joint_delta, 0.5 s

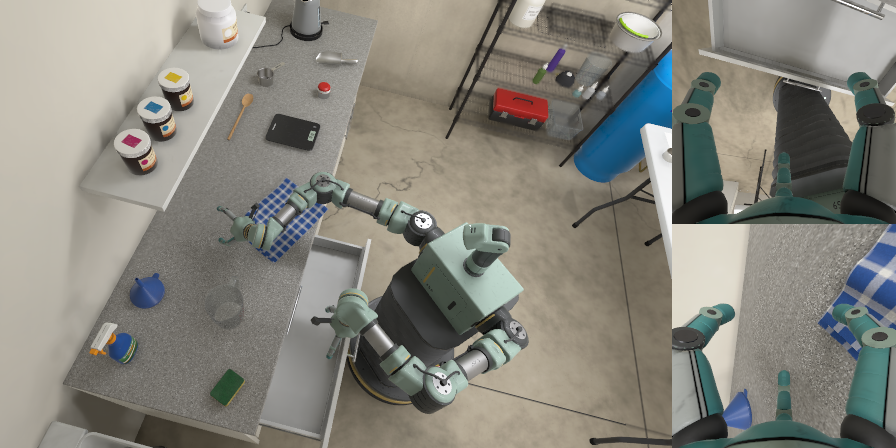R joints 87 61 -90 82 72 -112 -49, 573 -635 992, 23 -77 -60, -17 57 -80, 118, tips 0 -67 146, 58 33 147, -58 33 146. L joints 112 3 -90 85 -106 114 -45, 448 -66 1080, 0 0 -100, 0 -100 0, 142, tips 0 82 147, 71 -41 147, -71 -41 147. Torso joints 331. Camera 765 154 2348, -34 -38 -86, -84 53 10

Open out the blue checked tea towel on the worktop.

R484489497483582414622463t500513500i481489500m521488500
